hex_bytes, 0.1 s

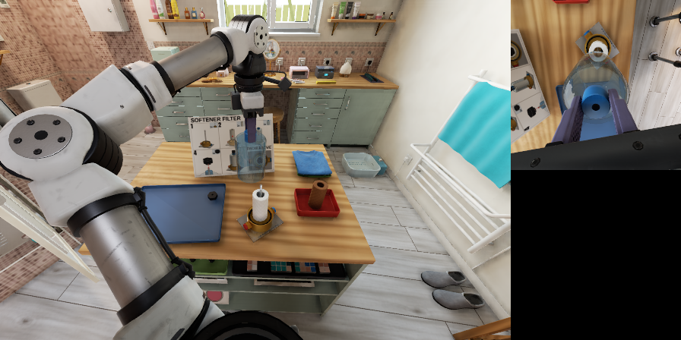R -14 260 465, 0 100 0, 18 0 -98, 34. Base. Head -6 40. Camera 659, 0 64 77, 100 0 0

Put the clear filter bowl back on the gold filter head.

866835854800800800FF0800800800800800
